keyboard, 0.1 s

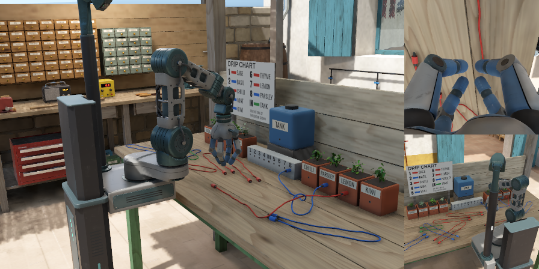R 75 500 1562, 2 100 1, -93 1 37, 23, tips 0 -21 158, 21 0 158, 0 21 158, -21 0 158. Base. Camera 1466, -1 24 97, 100 3 0

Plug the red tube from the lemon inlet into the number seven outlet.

> a12 r1 w8 q1
